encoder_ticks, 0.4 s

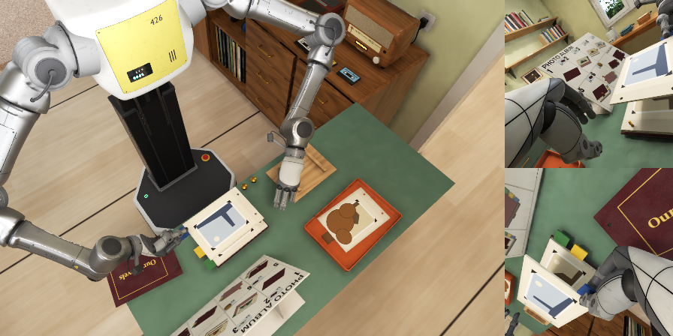R joints 14 60 -49 93 -64 44 -96, 463 -181 105, 4 100 -3, 7 -4 -100, 0, tips 18 46 132, 18 59 135, 7 49 67, -11 46 60. L joints 40 58 -80 108 -5 -15 67, 573 119 119, 22 -27 -94, -60 72 -35, 36, tips 14 -24 134, 26 -76 135, 7 -77 135, -11 -44 71. Torso joints 847. Base. Camera 851 -241 1108, -38 32 -87, 63 78 1
2212,2728,1487,3107,1323,2553,950,0,18,46,132,18,59,135,7,49,67,-11,46,60,2506,2707,1142,3278,1992,1879,2810,36,14,-24,134,26,-76,135,7,-77,135,-11,-44,71,847,0,0,2048

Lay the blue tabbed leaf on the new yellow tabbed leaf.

2235,2711,1472,3105,1303,2543,979,0,21,87,106,29,10,98,7,49,67,-11,46,60,2506,2707,1142,3278,1991,1879,2810,36,14,-24,135,26,-76,135,7,-77,135,-11,-44,71,847,0,0,2048
